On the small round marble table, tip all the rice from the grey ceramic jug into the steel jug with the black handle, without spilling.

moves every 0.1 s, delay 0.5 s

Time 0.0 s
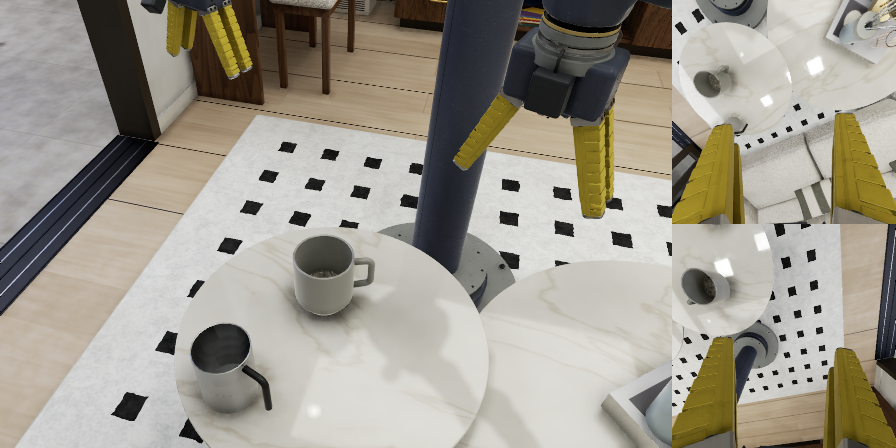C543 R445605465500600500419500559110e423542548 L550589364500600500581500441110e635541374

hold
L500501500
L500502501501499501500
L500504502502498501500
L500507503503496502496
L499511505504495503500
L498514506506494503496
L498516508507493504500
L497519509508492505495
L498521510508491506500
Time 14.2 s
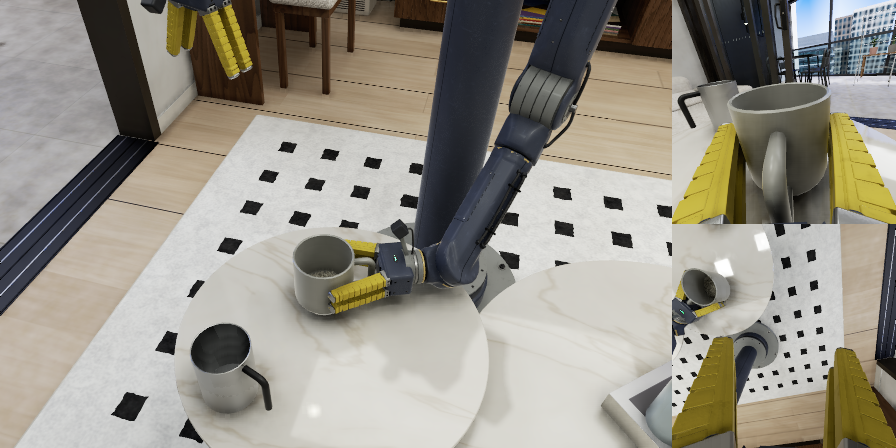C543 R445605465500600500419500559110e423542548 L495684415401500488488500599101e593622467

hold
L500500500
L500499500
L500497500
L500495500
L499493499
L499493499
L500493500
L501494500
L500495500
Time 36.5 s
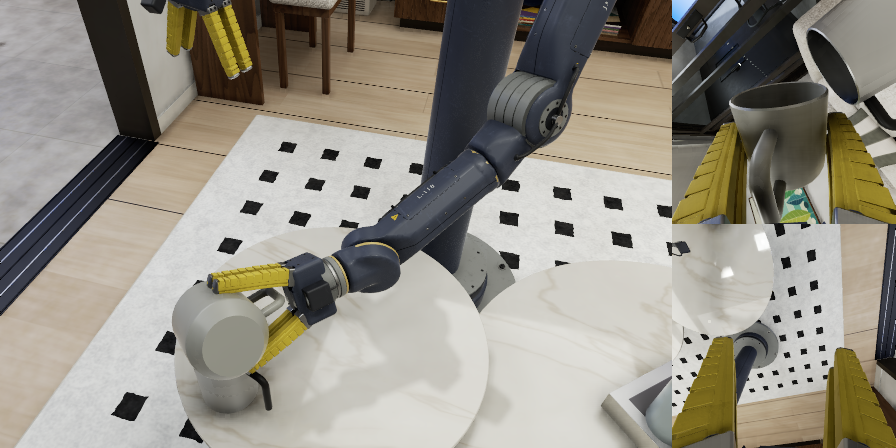C543 R445605465500600500419500559110e423542548 L461650362414500448526586457097e575610436

L499499501
L499499501498500499500
L499500501498500499500
L499500501498500499500
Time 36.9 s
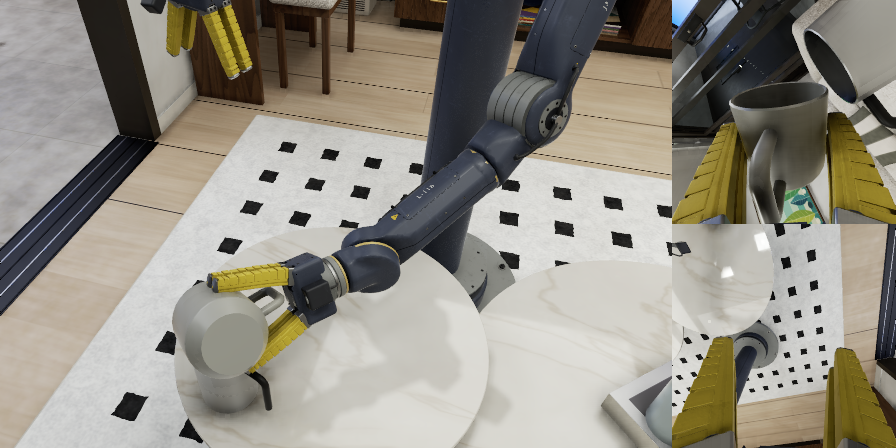C543 R445605464500600500419500559110e423542548 L461650362414500449527585454097e575610436

L499499501498501499500
L499499501498501499500
L500499500498500499500
hold
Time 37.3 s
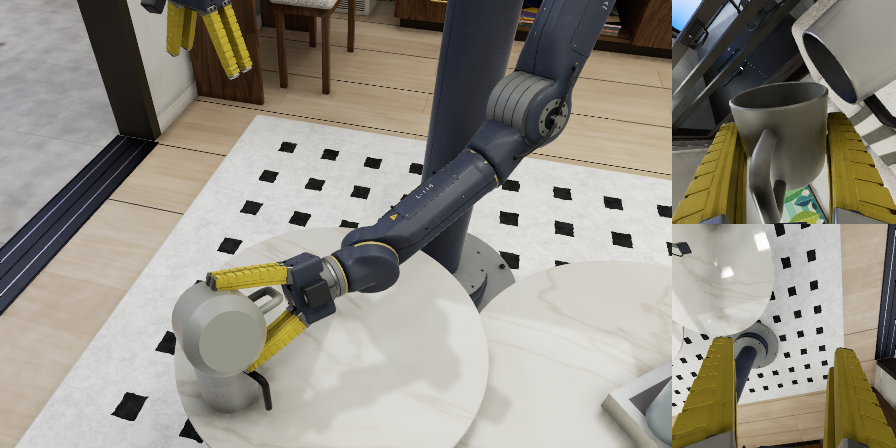C543 R445605465500600500419500559110e423542548 L461650363414500449528583452097e575610436

L499499501499500499500
hold
hold
hold
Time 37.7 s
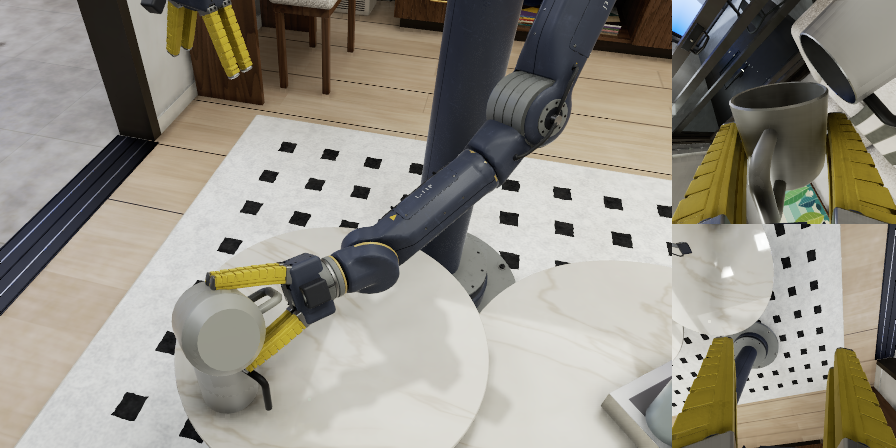C543 R445605465500600500419500559110e423542548 L461650363413500450529582450097e575610436

hold
L500499500499500501500
L500500500498501500500
L499500501498501499500
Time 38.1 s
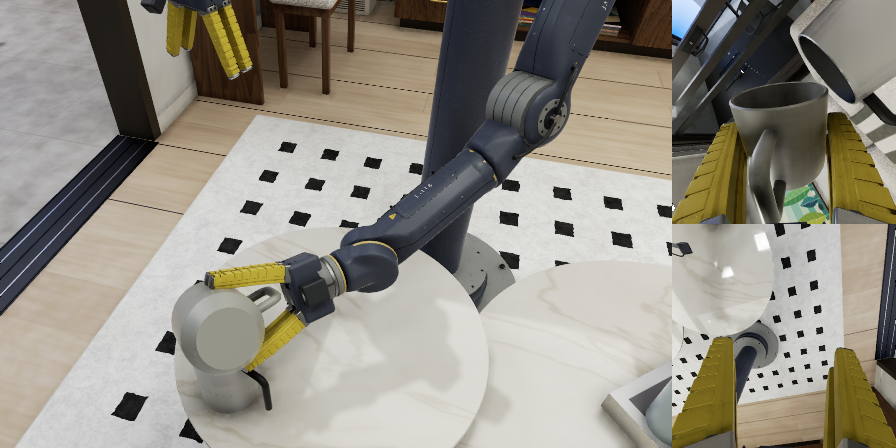C543 R445605465500600500419500559110e423542548 L460650363413501450530581449097e574610436

L499499501497501499500
L499499502496501498500
L499500502496501498500
L499501502496501498500
L498500503496500498500
L498500502497500498500
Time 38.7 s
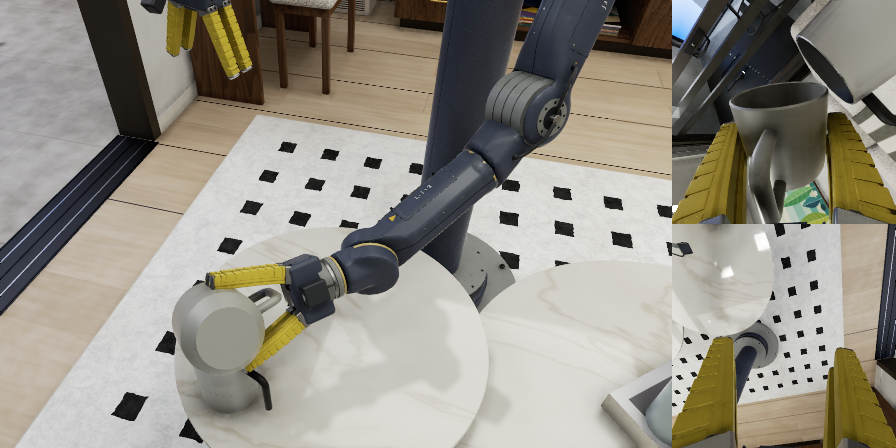C543 R445605465500600500419500559110e423542548 L460651363413500451530580447097e574609436

L498500503497501498500
L498500502496501498500
L498500503496501498500
L498500503496501498500
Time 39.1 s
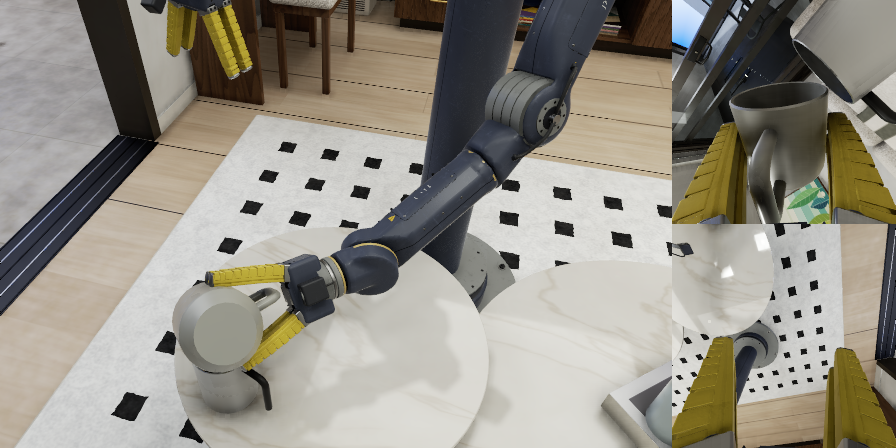C543 R445605465500600500419500559110e423542548 L460651364412500452531576443097e574609435

L499500502496500498500
L499499502496500498500
L499499502496500498500
L499499502496501498500
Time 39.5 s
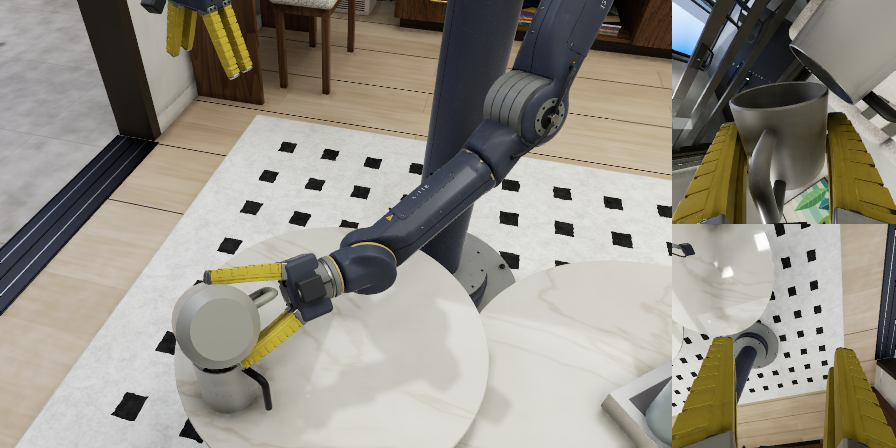C543 R445605464500600500419500559110e423542548 L459651365412500453533572439097e573609436

L499500502496501498500
L499499502496501498500
L499499502496500498500
L499499502496500498500
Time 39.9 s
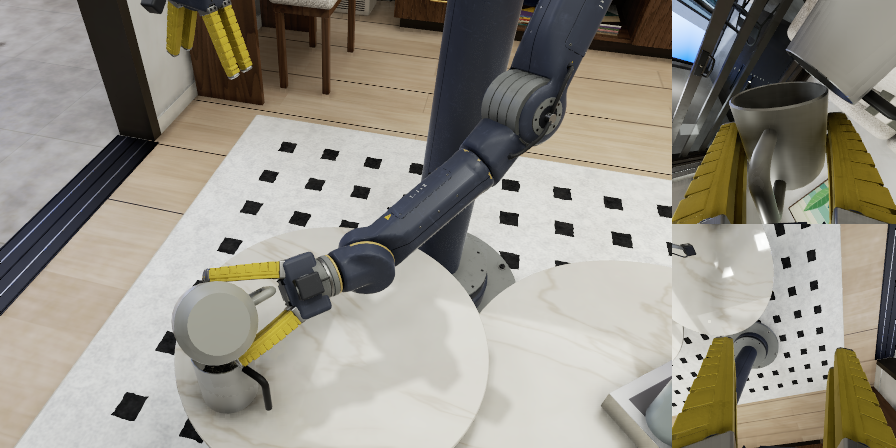C543 R445605465500600500419500559110e423542548 L458652366412500453535567435097e573609436

L499500502497500499500
L499500502498500499500
L499499501498500499500
L499499501
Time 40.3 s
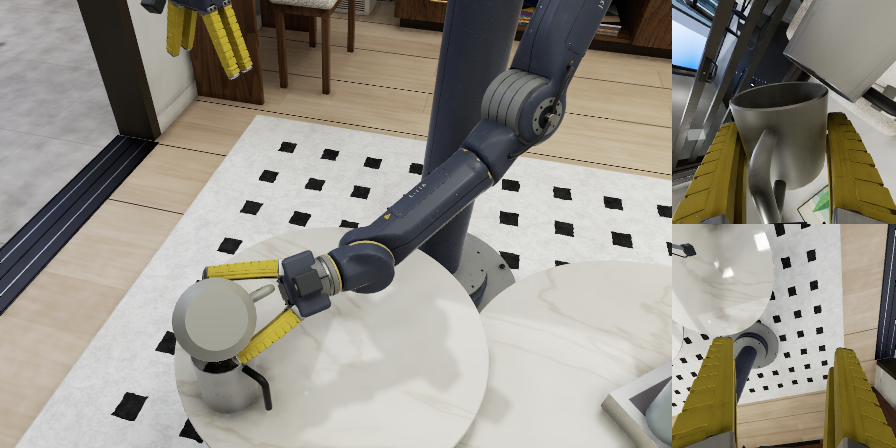C543 R445605465500600500419500559110e423542548 L458652367411500454536563431097e573609436

hold
hold
hold
L500498500500500501500
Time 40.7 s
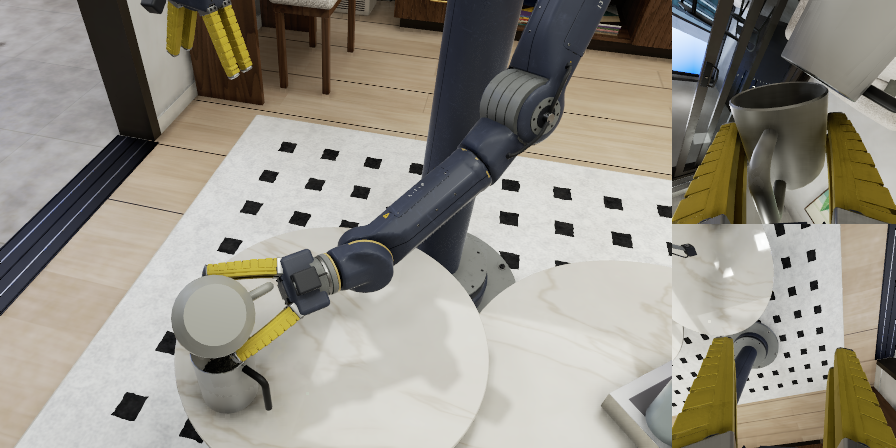C543 R445605465500600500419500559110e423542548 L458652368411500454537559428097e572610437

L501497499501500501500
L502497498503500502500
L502497497506499503500
L502497496507499505500
L503495494508498505500
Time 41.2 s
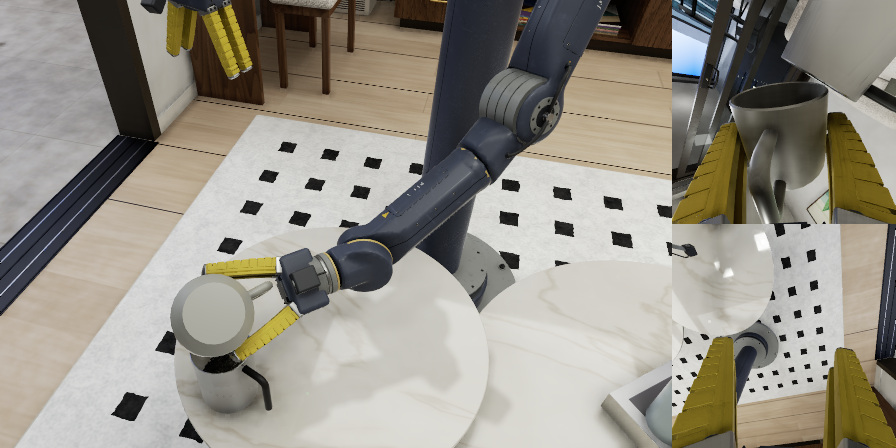C543 R445605465500600500419500559110e423542548 L457652368411500454537558427097e572610437

L504495493510498506500
L504495493511498506500
L504495492511498507500
L505495493511498507500
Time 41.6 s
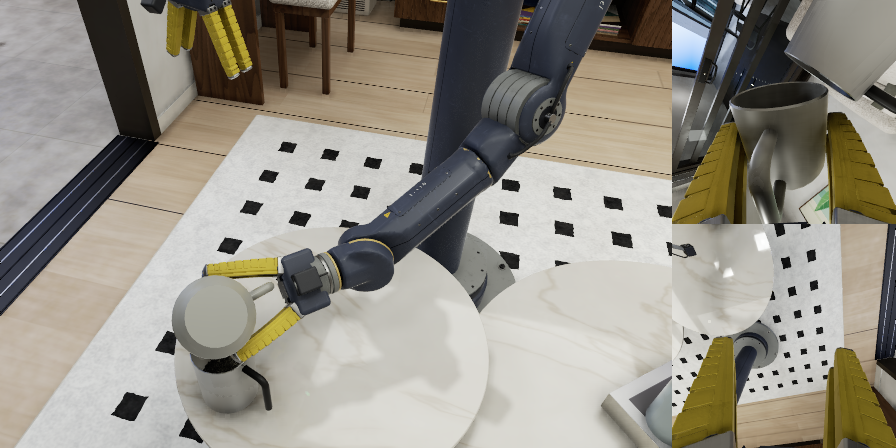C543 R445605465500600500419500559110e423542548 L458651367411500454536563432097e573610437

L505495494511498508500
L505495495511498508500
L506496494511498508500
L507496494511498507500
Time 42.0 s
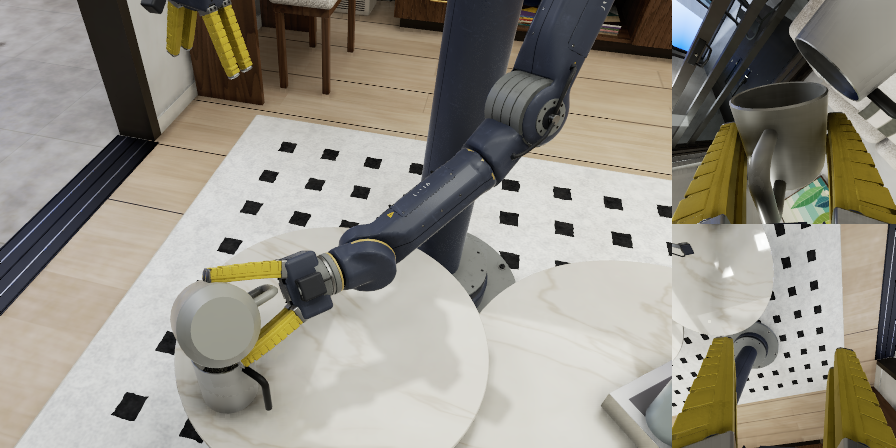C543 R445605465500600500419500559110e423542548 L459650364413500451532576443097e574610437

L508496494511498507500
L507496494511498508500
L507496494511498508500
L506496494511498508500
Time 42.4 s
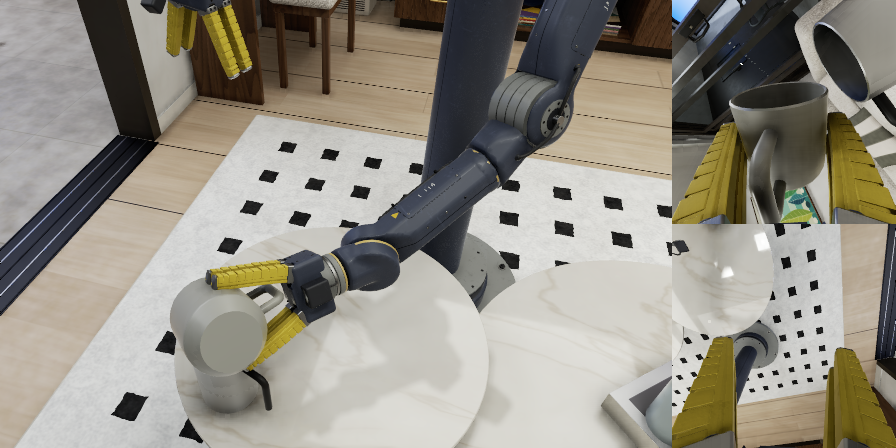C543 R445605465500600500419500559110e423542548 L461648362414499448525587458097e576610436

L506496496511498508500
L506496497510499508500
L505496498510500508500
L504496499511500508500
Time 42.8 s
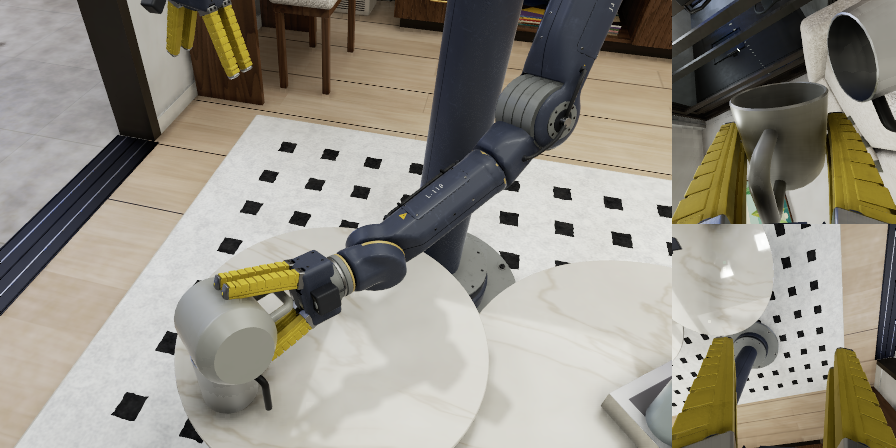C543 R445605465500600500419500559110e423542548 L464647359416499446517594472097e578611436

L504496501511500508500
L505495503511500508500
L506496503511501508500
L505495504510501508500
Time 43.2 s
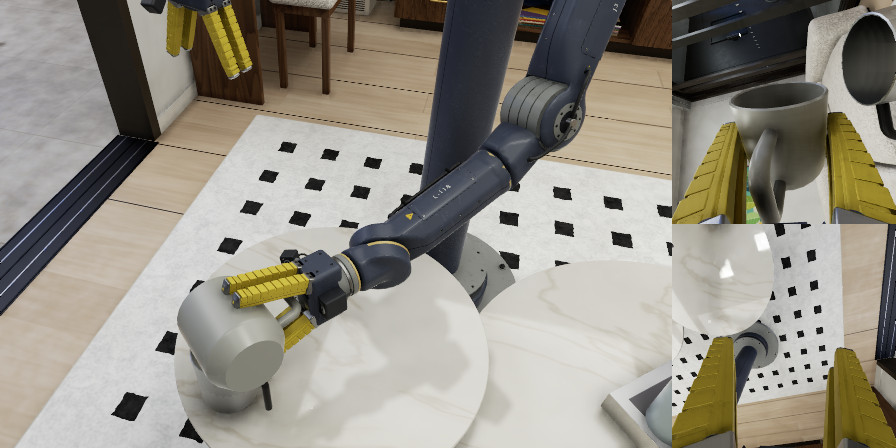C543 R445605465500600500419500559110e423542548 L467645357417499444505599490097e581612436

L506495504510500508500
L506496505511500508500
L506496505511501508500
L506496505510501508500
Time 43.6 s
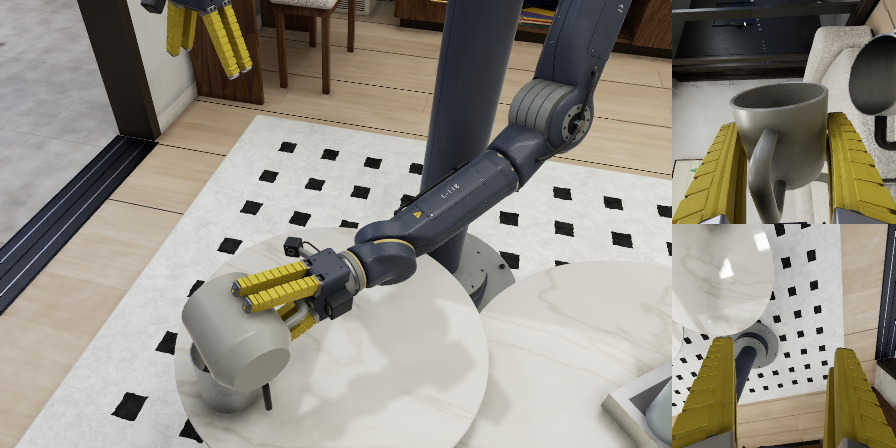C543 R445605465500600500419500559110e423542548 L469644358417500444494600508097e584612435

L507498507510501508500
L508499508511501508500
L508499509511501508500
L508500512511502508500
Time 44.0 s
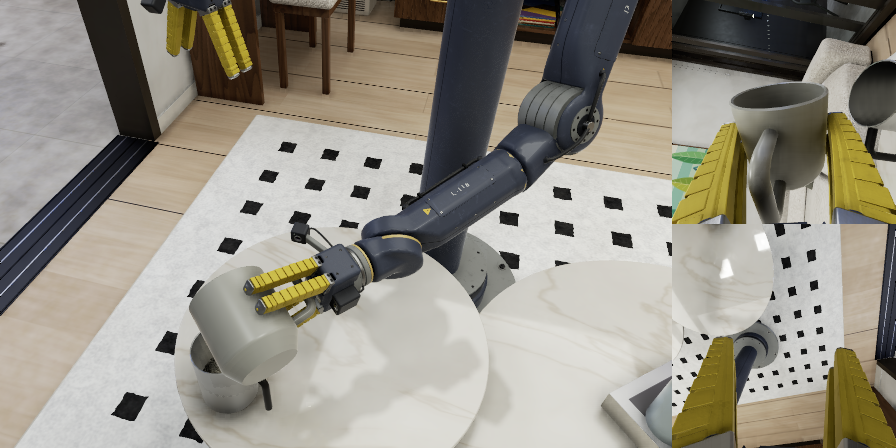C543 R445605465500600500419500559110e423542548 L471643359417499444485596522097e588614436

L508501515512502508500
L508500516512503508500e515504507
L508501518511503508500
L508501517510503507500
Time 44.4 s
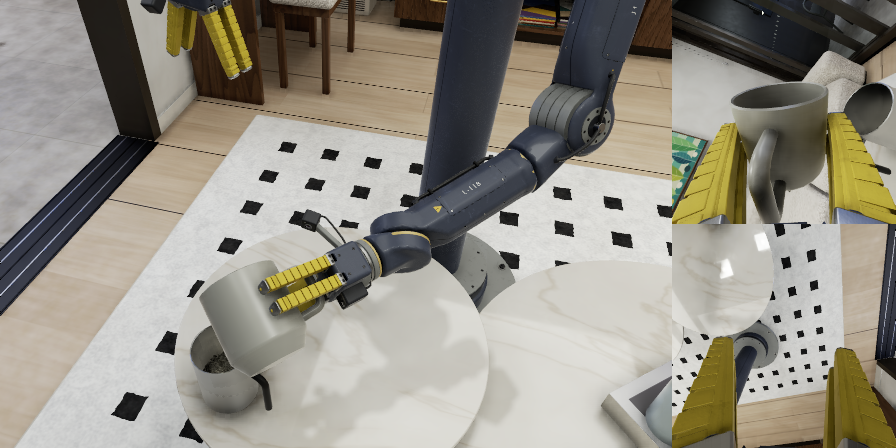C543 R445605465500600500419500559110e423542548 L474642362416499445474589538097e593615437

L508502517510502506500
L507501515509502506500
L505502513507502505500
L504501509505502504500
